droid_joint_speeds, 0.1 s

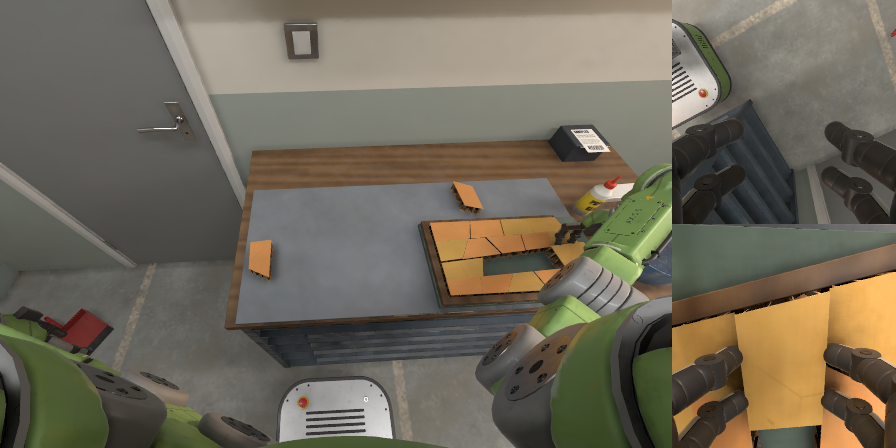R joints 52 24 49 27 136 125 -100, 417 -631 71, 0 0 -100, -100 -7 0, 54, tips 18 -35 147, 18 35 146, -18 35 146, -18 -35 146. L joints 66 -31 86 63 76 -165 -110, 228 524 119, 0 0 -100, 48 87 0, 56, tips 18 36 147, 18 -36 146, -18 -36 147, -18 37 147. Torso joints 762. Base. Head -3 56. Camera 103 -4 717, 56 -2 -83, -5 -100 0

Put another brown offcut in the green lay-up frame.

[0.01, 0.07, -0.09, -0.02, 0.04, -0.06, 0.03, 0.69, 0.000, -0.050, 0.008, 0.000, 0.069, 0.011, 0.000, 0.068, 0.016, 0.000, -0.059, 0.010, 0.00, -0.01, 0.01, 0.01, 0.00, 0.00, 0.01, 0.56, 0.000, 0.000, 0.000, 0.000, 0.000, 0.000, 0.000, 0.000, 0.000, 0.000, 0.000, 0.000, 0.000, 0.000, 0.000, 0.00, 0.00, 0.00]
